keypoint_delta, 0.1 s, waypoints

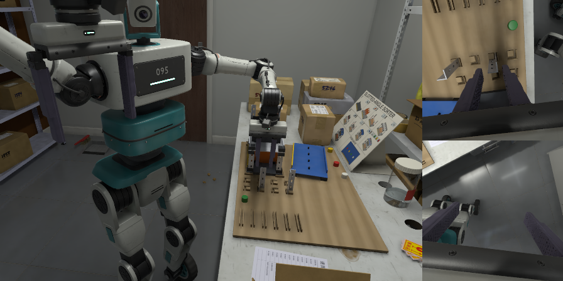R -202 196 478, 0 100 0, -64 0 -76, 128. L 204 549 941, 0 100 0, -99 0 14, 38. Base. Camera 684, 0 44 90, 100 -1 0

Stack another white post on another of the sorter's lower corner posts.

R500500500 L500526501500501497501501498 B500500500
